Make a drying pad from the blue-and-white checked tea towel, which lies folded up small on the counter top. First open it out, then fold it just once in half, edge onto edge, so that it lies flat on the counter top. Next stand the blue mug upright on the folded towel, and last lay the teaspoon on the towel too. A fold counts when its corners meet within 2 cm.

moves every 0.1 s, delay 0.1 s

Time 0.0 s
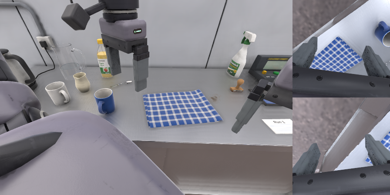C538 R546551278500600500432500574094e589510221 L484544320499600501433499574094e413495316 E547538

hold
L500500501500499500500
L499498505500496499500
L498496512501491496500
L497494520502485494500
L495492529503479492500
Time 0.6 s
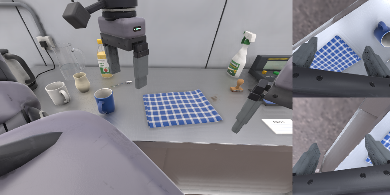C538 R546551278500600500432500574094e589510221 L483544322502600501428500570094e411497316 E547538

L492490536502473490500
L487490543502468489500
L482492549501464488500
L477495553499460486500e482530504
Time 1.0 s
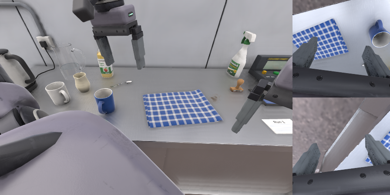C538 R546551278500600500432500574094e589510221 L480540336514599507408510539094e405503316 E547538

L473500556497457486500e483535507
L470507558495454486500e487537509
L470515557493453487500e491537510
L471522556491453488500e496536512
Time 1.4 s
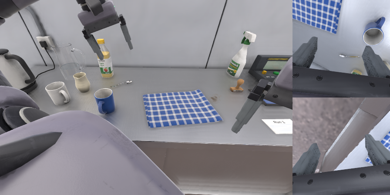C538 R546551278500600500432500574094e590510221 L470540359528595515407530479094e398517319 E547538

L473528554489453490500e502534515
L478533550488455492500e507535518
L483536546489456494500e511531519
L489537542490459496500e515526519
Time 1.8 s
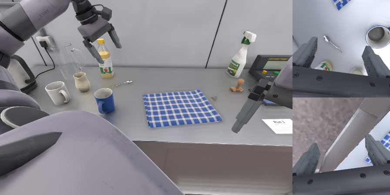C538 R546551278500600500432500574094e589510221 L460550382530593520446534423094e398532325 E547538

L494535537491462498500e519521519
L498531533492464500500e522519520
Re500498500 L501526529494467502500e522512518
L503521525497470503500e522508517
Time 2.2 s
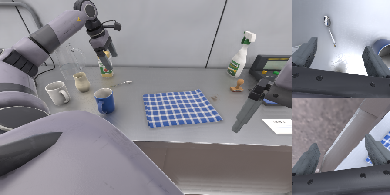C538 R546551278500600500432500574094e589510221 L457564398522595522498523403094e406542333 E547538

Re499500500 L503514524499472504500e522503515
L503510520500477504500e520501513
L502505515501482503500e516500510
L502504511501486503500e512499507
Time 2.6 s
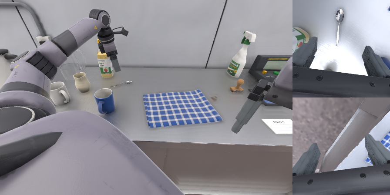C538 R546551278500600500432500574094e589509221 L459571408509596525534521408094e415544339 E547538

L502501508501490503500e509498505
L501500505501494502500e505499504
Le501500501
L500500501
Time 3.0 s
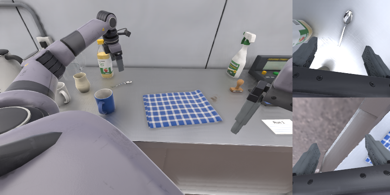C538 R546551278500600500432500574094e589510221 L459572411501596527548523415094e419544341 E547538

hold
hold
L497512503496501500480
L494525506491503500460
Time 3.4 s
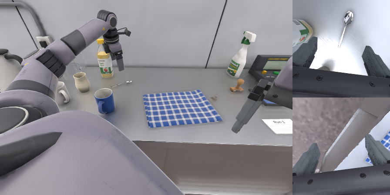C538 R546551278500600500432500574094e589509221 L459572412501596527548523415094e420543341 E547538

L493534508487505501460
L493536507485506501460
L494537505486505501463
L495535505489504501500
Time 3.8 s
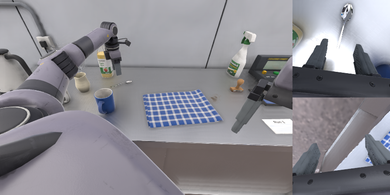C538 R546551278500600500432500574094e589509221 L456586415501600508542506409054e428545344 E547538

L496533504
L497530502
L498526501
L499522501500500500500
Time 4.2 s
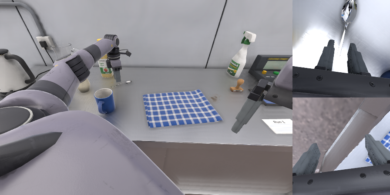C538 R546551278500600500432500574094e589509221 L455599416500600500539500408030e436549347 E547538

L500513500
L500504500
hold
hold
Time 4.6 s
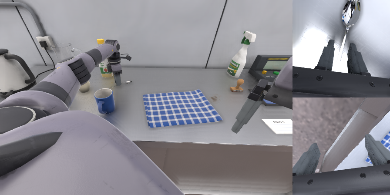C538 R546551278500600500432500574094e589509221 L455604416500600500539500408030e436551346 E547538

L500500500
L500502500
L500505500
L500505500
L500504500
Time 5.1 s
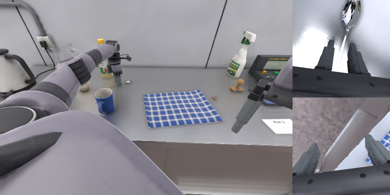C538 R546551278500600500432500574094e589509221 L455605416500600500539500408030e437551347 E547538

L500503500
L500503500
L500503500
L500503500
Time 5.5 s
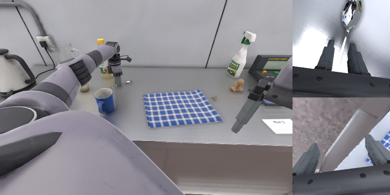C538 R546551278500600500432500574094e589509221 L455606416500600500539500408030e437552346 E547538

L500503500
L500503500
L500500500
hold
hold
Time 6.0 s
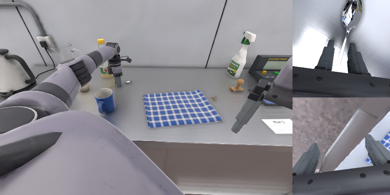C538 R546551278500600500432500574094e589509221 L455607417500600500539500408030e437552347 E547538

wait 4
L500499500
L500498500500500500470
hold
hold
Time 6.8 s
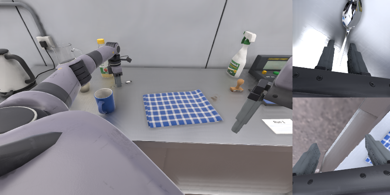C538 R546551278500600500432500574094e589509221 L455607416500600500539500408030e437552346 E547538

hold
hold
hold
hold
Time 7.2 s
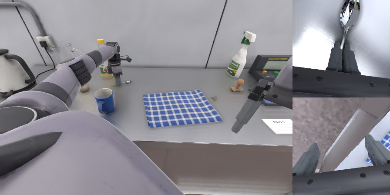C538 R546551278500600500432500574094e589509221 L455606416500600500539500408006e437552346 E547538

hold
L499485497
L498468494
L497456491
L497452488
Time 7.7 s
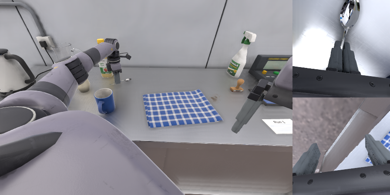C538 R546551278500600500432500574094e589509221 L455600415500600501539500408006e434550346 E547538

L492451483
L486456476499501500500
L480463469499504500500
L475471464499506500500
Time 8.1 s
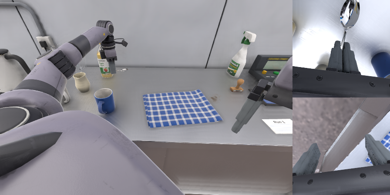C538 R546551278500600500432500574094e589509221 L451581408500600501539501408006e424544343 E547538

L472477462499506499500
L470481459499505499500
L470484459499505500500
L469485459499506500500
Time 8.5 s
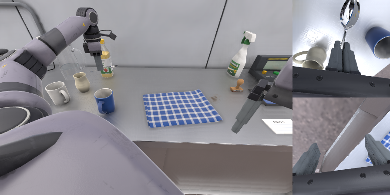C538 R546551278500600500432500574094e589509221 L440570392500600501531501405006e407541333 E547538

L468487460499506500500
L467489460500506500500e468486459
L464492460500506500500e469477451
L463494462499506500500e474471447
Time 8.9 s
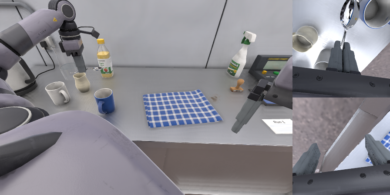C538 R546551278500600500432500574094e589509221 L426565375500600501523501403006e392537318 E547538

L461496463499506499500e480469445
L461499464500506500500e486469443
L460500465500506500500e491476447
L459501465500505500500
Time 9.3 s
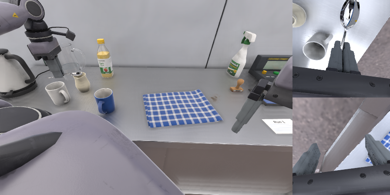C538 R546551278500600500432500574094e589509221 L410564360500600500515500401006e383525295 E547538

L462502468500505500500
L466502471500505500500
L472502476499504500500e496512474
L478502480499503501500
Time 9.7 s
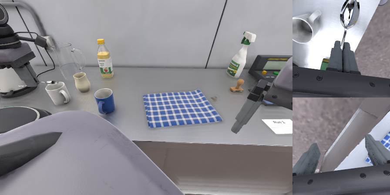C538 R546551278500600500432500574094e589509221 L394565346500600501507501400006e380523277 E547538

L487501489
hold
L500499500500500500500
hold
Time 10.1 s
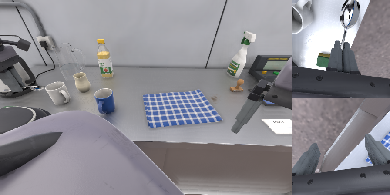C538 R546551278500600500432500574094e589509221 L388565341500600500504500400006e379526271 E547538

hold
hold
L490512500500501500500
L479525500500502500500
L471534500500503499500
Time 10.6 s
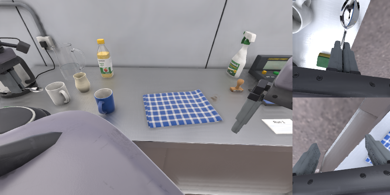C538 R546551278500600500432500574094e589509221 L385568341500600500503500400006e379526271 E547538

L469538500500503500500
L470542499501503501500
L474543499501503501500e498519496
L481543499e498520499
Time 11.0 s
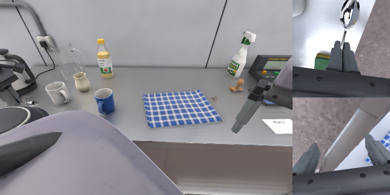C538 R546551278500600500432500574094e589509221 L373585341500600500498500400006e378532270 E547538

L489540500e498518502
L495534500
L499527500
L500521500
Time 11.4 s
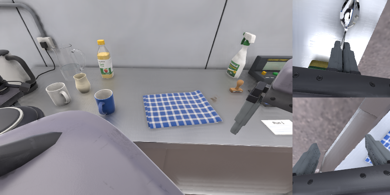C538 R546552278500600500432500574094e590510221 L369602341500600500497500400006e377541270 E547538

L500516500
L500509500
hold
L500500500
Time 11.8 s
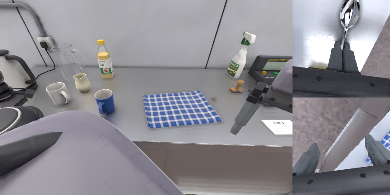C538 R546552278500600500432500574094e590510221 L369608341500600501497501400006e377543270 E547538

hold
L500500500500500500524
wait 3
L500497500
L500483499
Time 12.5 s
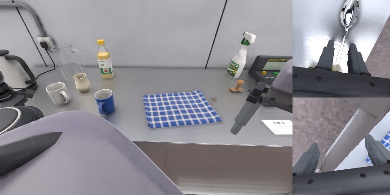C538 R546552278500600500432500574094e590510221 L369608341500600501497501400030e377543270 E547538

L500467499499500500503
L501454500e501482499
L504448502e501483502
L513450504500501500500
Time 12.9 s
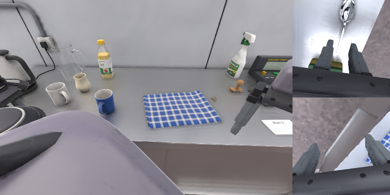C538 R546552278500600500432500574094e590510221 L369595341500600500497500400033e377538270 E547538

L523455508500501500504
L536465513
L545476517
L550486519500501499500e502493524
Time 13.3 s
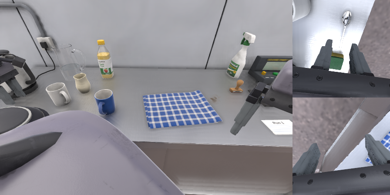C538 R546552278500600500432500574094e590510221 L378577344499600500497500400037e378531273 E547538

L551490519e502497527
L552492519e503498530
L552493519500500499503e505497534
L553496520499501499500e507499537
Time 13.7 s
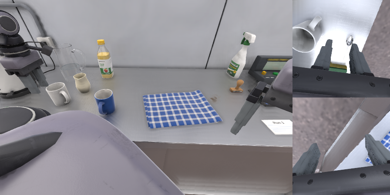C538 R546552278500600500432500574094e590510221 L399571352500600500496500400037e379528283 E547538

L553498520e510500540
L552500521e512503541
L551501521e515505542
L550504521e519509544
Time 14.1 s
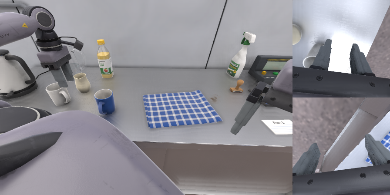C538 R546552278500600500432500574094e590510221 L421570360500600499495499400040e383528300 E547538

L550507521
L548509521
L542511518
L529516512
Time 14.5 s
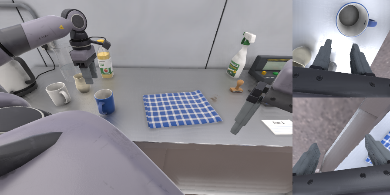C538 R546552278500600500432500574094e590510221 L442572368500600499495499400040e393533319 E547538

L516520507
L505514503
hold
hold
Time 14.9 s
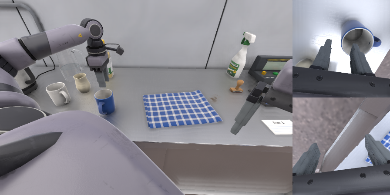C538 R546552278500600500432500574094e590510221 L450579372500600499495499400040e398536325 E547538

hold
L501513499
L502525498
L501529499501499500500
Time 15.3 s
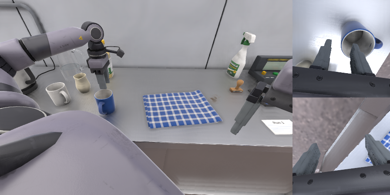C538 R546552278500600500432500574094e590510221 L451582371500600500495500400040e397536324 E547538

L500525500
L500521500
L500516500
L500509500
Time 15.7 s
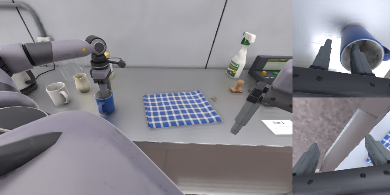C538 R546552278500600500432500574094e590510221 L451592371500600500496500400040e397535324 E547538

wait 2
L500499500500500500460
hold
L500500500
hold
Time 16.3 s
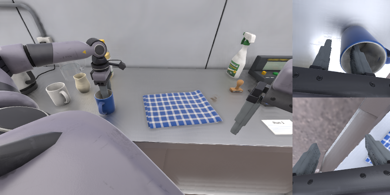C538 R546552278500600500432500574094e590510221 L451594371500600500496500400040e397535324 E547538

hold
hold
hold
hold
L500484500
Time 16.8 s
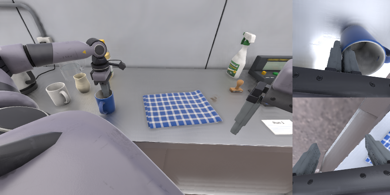C538 R546552278500600500432500574094e590510221 L451594371501600500496500400008e396535324 E547538

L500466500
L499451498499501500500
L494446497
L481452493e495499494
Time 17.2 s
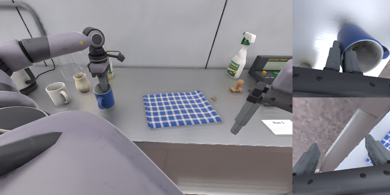C538 R546552278500600500432500574094e590510221 L451582371500600501495501400014e397535324 E547538

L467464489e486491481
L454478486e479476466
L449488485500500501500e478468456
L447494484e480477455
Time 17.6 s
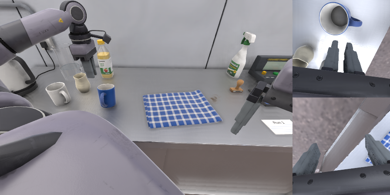C538 R546552278500600500432500574094e590510221 L438566367500600500495500400016e391530316 E547538

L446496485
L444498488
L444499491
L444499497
